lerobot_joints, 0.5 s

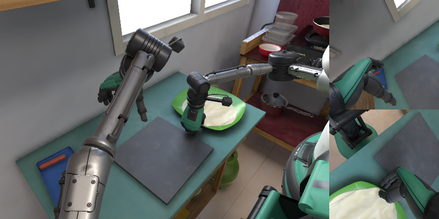R joints 79 35 -81 103 73 -93 -33, 443 -122 27, 11 -62 -77, -13 76 -63, 12, tips 15 33 125, 21 59 126, 4 60 125, -13 60 122, -27 62 109. L joints 112 55 -83 116 73 -85 61, 508 158 258, 0 0 -100, -100 0 0, 96, tips 15 12 123, 21 -106 124, 4 -106 125, -13 -107 122, -28 -104 102. Torso joints 228. Base. Camera 150 411 611, 51 -57 -65, -74 -67 0
{"right_j1.pos": 79.1, "right_j2.pos": 35.4, "right_j3.pos": -81.2, "right_j4.pos": 103.3, "right_j5.pos": 73.0, "right_j6.pos": -93.0, "right_j7.pos": -33.4, "right_grip.pos": 12, "right_thumb_x.pos": 14.6, "right_thumb_y.pos": 32.6, "right_thumb_z.pos": 124.6, "right_index_x.pos": 20.7, "right_index_y.pos": 59.4, "right_index_z.pos": 125.9, "right_middle_x.pos": 4.0, "right_middle_y.pos": 59.7, "right_middle_z.pos": 125.5, "right_ring_x.pos": -12.5, "right_ring_y.pos": 59.8, "right_ring_z.pos": 121.6, "right_little_x.pos": -27.4, "right_little_y.pos": 62.2, "right_little_z.pos": 109.2, "left_j1.pos": 111.7, "left_j2.pos": 55.3, "left_j3.pos": -82.8, "left_j4.pos": 116.4, "left_j5.pos": 72.6, "left_j6.pos": -85.0, "left_j7.pos": 61.0, "left_grip.pos": 100, "left_thumb_x.pos": 15.1, "left_thumb_y.pos": 12.0, "left_thumb_z.pos": 123.1, "left_index_x.pos": 21.1, "left_index_y.pos": -105.7, "left_index_z.pos": 124.2, "left_middle_x.pos": 4.0, "left_middle_y.pos": -106.2, "left_middle_z.pos": 125.3, "left_ring_x.pos": -12.5, "left_ring_y.pos": -106.9, "left_ring_z.pos": 121.5, "left_little_x.pos": -28.1, "left_little_y.pos": -104.4, "left_little_z.pos": 102.2, "t1.pos": 228.3, "forward.pos": 0.0, "left.pos": 0.0, "turn_left.pos": 0.0}

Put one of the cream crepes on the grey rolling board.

{"right_j1.pos": 80.1, "right_j2.pos": 32.5, "right_j3.pos": -83.2, "right_j4.pos": 102.1, "right_j5.pos": 70.8, "right_j6.pos": -96.0, "right_j7.pos": -31.4, "right_grip.pos": 5, "right_thumb_x.pos": 15.6, "right_thumb_y.pos": 38.3, "right_thumb_z.pos": 123.5, "right_index_x.pos": 20.7, "right_index_y.pos": 59.3, "right_index_z.pos": 125.9, "right_middle_x.pos": 4.0, "right_middle_y.pos": 59.2, "right_middle_z.pos": 125.5, "right_ring_x.pos": -12.6, "right_ring_y.pos": 59.7, "right_ring_z.pos": 121.6, "right_little_x.pos": -27.4, "right_little_y.pos": 61.4, "right_little_z.pos": 109.2, "left_j1.pos": 111.7, "left_j2.pos": 55.3, "left_j3.pos": -82.8, "left_j4.pos": 116.3, "left_j5.pos": 72.7, "left_j6.pos": -84.9, "left_j7.pos": 60.9, "left_grip.pos": 100, "left_thumb_x.pos": 15.1, "left_thumb_y.pos": 12.0, "left_thumb_z.pos": 123.1, "left_index_x.pos": 21.1, "left_index_y.pos": -105.7, "left_index_z.pos": 124.2, "left_middle_x.pos": 4.0, "left_middle_y.pos": -106.2, "left_middle_z.pos": 125.3, "left_ring_x.pos": -12.5, "left_ring_y.pos": -106.9, "left_ring_z.pos": 121.5, "left_little_x.pos": -28.1, "left_little_y.pos": -104.4, "left_little_z.pos": 102.2, "t1.pos": 228.1, "forward.pos": 0.1, "left.pos": 0.0, "turn_left.pos": 0.0}
